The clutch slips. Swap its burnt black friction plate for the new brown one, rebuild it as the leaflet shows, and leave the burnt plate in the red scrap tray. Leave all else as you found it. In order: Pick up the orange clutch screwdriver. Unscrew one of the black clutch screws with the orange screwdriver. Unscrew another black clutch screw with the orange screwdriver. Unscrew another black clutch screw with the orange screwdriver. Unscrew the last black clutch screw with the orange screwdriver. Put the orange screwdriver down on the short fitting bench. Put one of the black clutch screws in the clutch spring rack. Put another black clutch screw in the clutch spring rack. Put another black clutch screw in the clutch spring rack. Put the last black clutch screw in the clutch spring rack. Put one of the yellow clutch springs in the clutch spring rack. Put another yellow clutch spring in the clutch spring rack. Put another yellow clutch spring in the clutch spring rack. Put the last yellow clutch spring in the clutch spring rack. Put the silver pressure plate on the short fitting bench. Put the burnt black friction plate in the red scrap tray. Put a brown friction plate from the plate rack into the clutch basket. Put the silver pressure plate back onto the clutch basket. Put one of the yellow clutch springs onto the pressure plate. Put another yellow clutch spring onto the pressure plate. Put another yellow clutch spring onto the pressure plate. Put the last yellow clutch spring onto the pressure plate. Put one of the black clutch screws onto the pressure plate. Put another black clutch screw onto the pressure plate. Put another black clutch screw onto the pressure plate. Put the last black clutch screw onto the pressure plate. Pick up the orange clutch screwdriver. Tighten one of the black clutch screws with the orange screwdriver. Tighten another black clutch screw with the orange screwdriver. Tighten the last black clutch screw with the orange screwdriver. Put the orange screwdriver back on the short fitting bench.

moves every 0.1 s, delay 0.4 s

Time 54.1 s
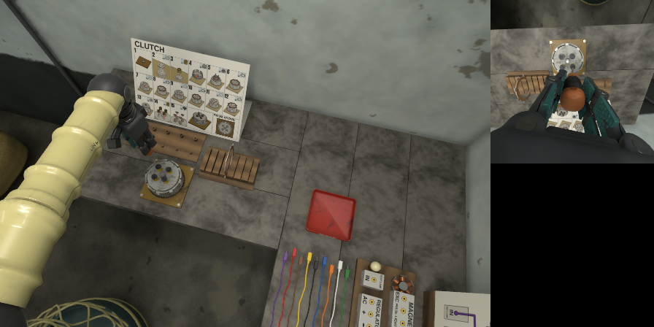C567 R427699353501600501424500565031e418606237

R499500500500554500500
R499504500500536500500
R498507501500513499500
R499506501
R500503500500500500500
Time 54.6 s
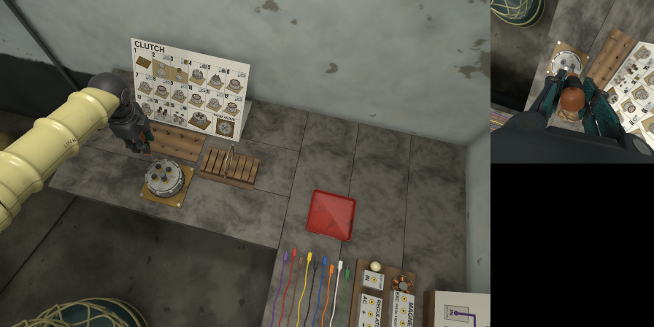C567 R427699353501600500522500598031e395602243

hold
hold
R500502500499475499500e521501496
R500503501498451499500
R502503500499442500500
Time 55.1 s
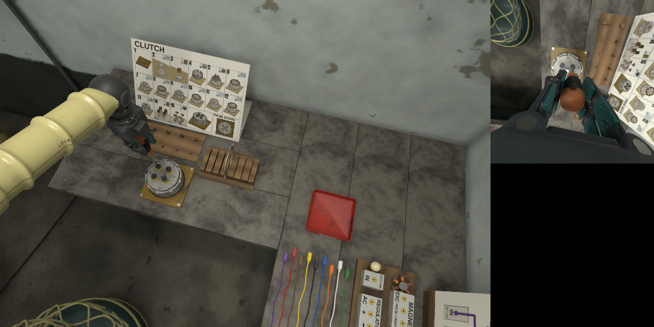C567 R426701353501600500543500590031e388602246

R502503500500442501500
R501503500500441500500e548508488
R500503501499441500500
R501503500499441501500
R501503500499440501500
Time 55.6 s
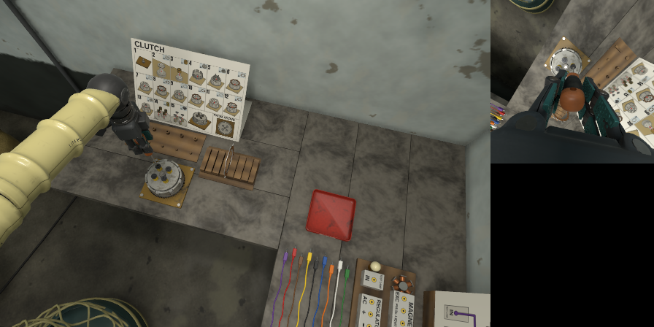C567 R426701353503600500488501599031e399603243

R501503500499441501500e546520493
R501503500499441501500
R501503500499441501500
R500503499499441500500
R500503499500441500500e535526500
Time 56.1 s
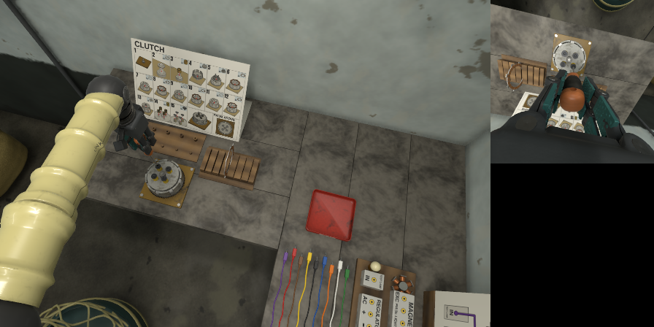C567 R426701353502600502406501535031e422608237

R500503500499441500500
R501503500499441501500
R501503501499443501500e526526504
R500503501499443500500
R501503501499444500500
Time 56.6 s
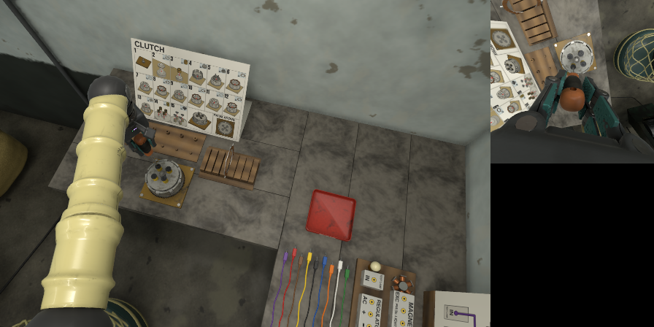C567 R426701353500600502425502433031e442619235

R500503500500444500500e519523505
R500503500500443500500
R501503500499443501500
R501502500499444500500e513521505
R501500500500458500500
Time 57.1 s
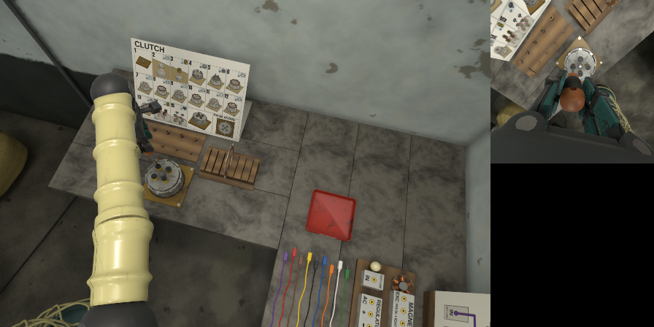C567 R426701354498600500531500405031e453631237

R502495499500481500500
R501493499500509500500
R499494499500535499500
R498497499500550500500e490484496
R499499500500555500500
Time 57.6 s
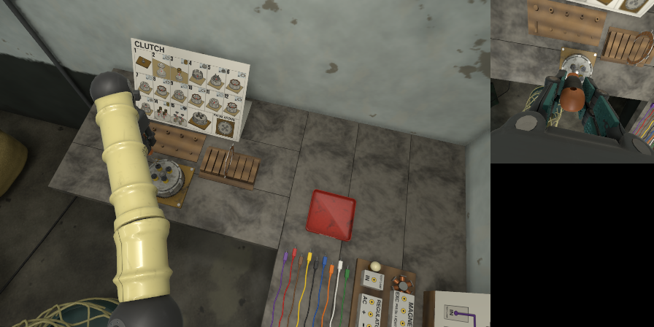C567 R426701354499600499592500461031e460641239

R501500500500556500500
R501499500500555499500e486481495
R500498500500555499500
R500499500500555500500
R500499500501556500500e479479496
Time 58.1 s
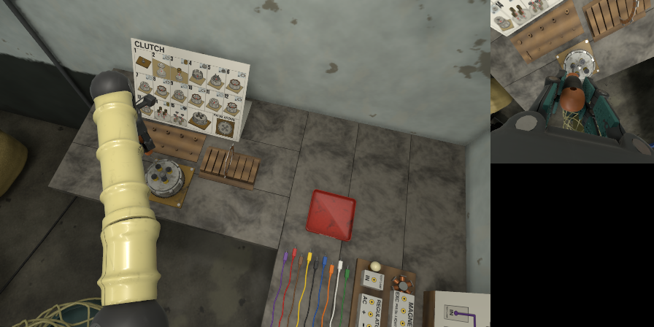C567 R426699353498600499552500415031e456634237

R500499499500557499500
R500499499500557499500e474478499
R500499500500557500500
R500499499500557500500
R500499499500558500500e465479502
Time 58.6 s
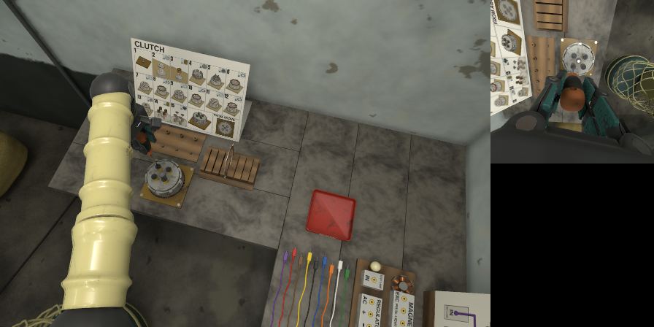C567 R427699353498600501453500412031e447623235

R499499499500558499500
R499499499500558499500e461482506
R499499499500558499500
R500499500500558500500
R499499500500558500500
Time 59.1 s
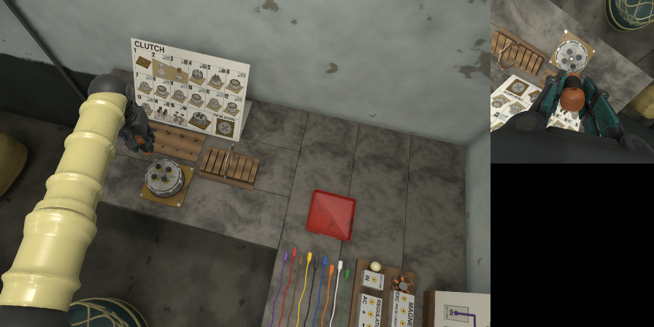C567 R427699353500600502401500512031e431612235

R499499500500558500500e458492512
R499500499500558499500
R499500499500558499500
R498501500500550499500e464500513
R498505501500529500500
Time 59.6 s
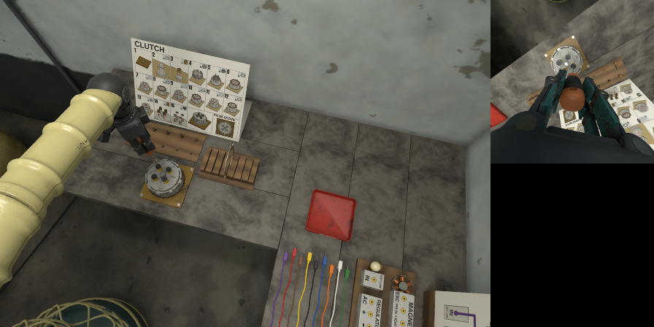C567 R427699353502600500454500589031e408603240

R500508501
hold
R500502500
hold
hold
